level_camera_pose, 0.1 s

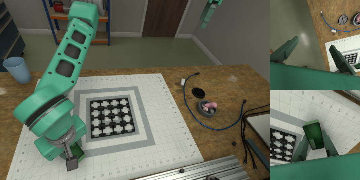R -137 489 147, 0 100 0, -67 0 -75, 41. L 371 230 696, 0 100 0, -31 0 -95, 104. Base. Camera 1414, 11 74 66, 99 -14 0
R466622287500600500433500425041 L593557424500600500469500405104 B500500500

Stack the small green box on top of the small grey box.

R466618287500600500433500425036
